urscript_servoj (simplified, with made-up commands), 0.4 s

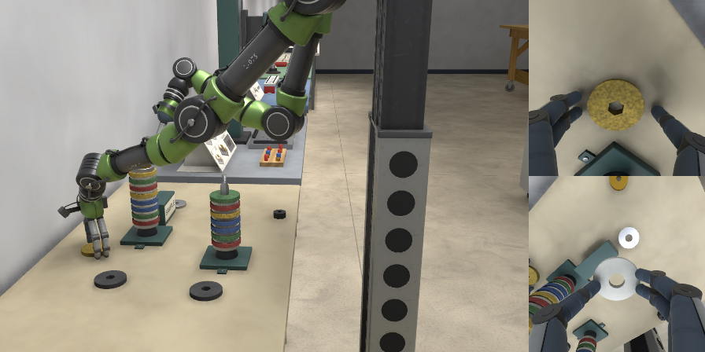R joints 17 9 109 39 -102 120, 519 -288 213, 0 0 -100, -56 -83 0, 46, tips 0 -31 145, 12 33 147, -12 32 147. L joints -15 37 33 36 -42 121, 667 15 17, -1 0 -100, 60 -80 0, 93, tips 0 56 146, 12 -55 146, -12 -54 147. Torso joints 732. Base. Camera 82 1358 631, 9 -95 -29, -100 -9 -1
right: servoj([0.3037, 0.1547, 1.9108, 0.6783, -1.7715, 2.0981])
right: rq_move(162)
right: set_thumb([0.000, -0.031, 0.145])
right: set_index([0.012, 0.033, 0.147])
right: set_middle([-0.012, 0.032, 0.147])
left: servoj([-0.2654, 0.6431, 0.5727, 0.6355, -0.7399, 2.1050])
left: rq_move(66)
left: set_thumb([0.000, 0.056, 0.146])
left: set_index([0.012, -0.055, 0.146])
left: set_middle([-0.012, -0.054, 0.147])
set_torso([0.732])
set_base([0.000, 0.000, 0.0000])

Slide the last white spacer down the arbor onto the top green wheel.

right: servoj([0.1758, 0.0180, 2.1613, 0.6915, -1.8428, 2.1988])
right: rq_move(191)
right: set_thumb([0.000, -0.019, 0.143])
right: set_index([0.012, 0.023, 0.145])
right: set_middle([-0.012, 0.023, 0.145])
left: rq_move(65)
left: set_index([0.012, -0.054, 0.146])
left: set_middle([-0.012, -0.055, 0.146])
set_base([0.000, 0.000, 0.0002])
